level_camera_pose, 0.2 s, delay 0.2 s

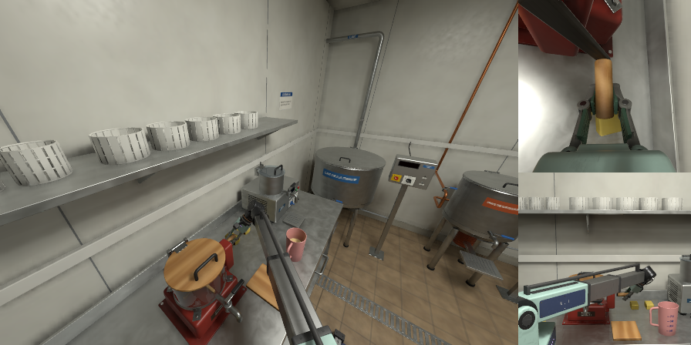R -156 734 684, -61 74 -27, -74 -43 52, 22. Base. Camera 832, 0 43 90, 100 0 0
R461684421439574473426457552022 B500500500

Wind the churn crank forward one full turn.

R457664423439574473426458552019
